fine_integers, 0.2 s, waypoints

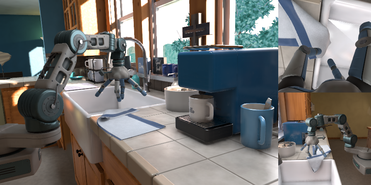R 578 142 65, 0 0 -100, 58 82 0, 34, tips 0 -26 158, 124 0 138, 0 26 157, -124 0 138. Camera 174 -940 285, 42 89 -17, 90 -43 -5
57806,14225,6506,9485,29943,39,3368,0,-2636,15771,12397,0,13772,0,2633,15748,-12429,0,13775

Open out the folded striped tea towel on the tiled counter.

58559,11170,6902,3271,31249,45,3451,0,-2639,15738,12338,0,13852,0,2633,15698,-12437,0,13766
